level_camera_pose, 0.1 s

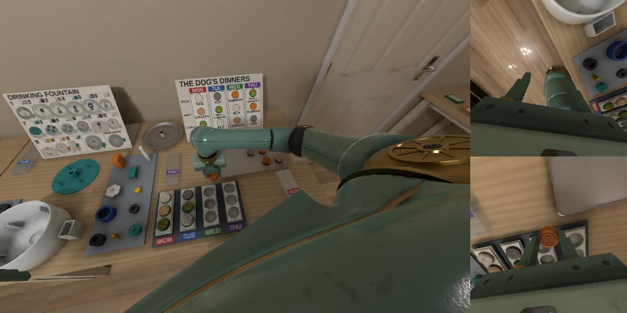R -91 555 323, 0 100 0, 99 0 17, 40. L -535 476 -40, 0 100 0, 55 0 83, 69. Base. Camera 637, 0 80 60, 100 0 0
R477639331500600500599500517040 L366619240500600500555500583069 B500500500

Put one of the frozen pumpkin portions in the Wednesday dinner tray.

R474640321500600499599500517035
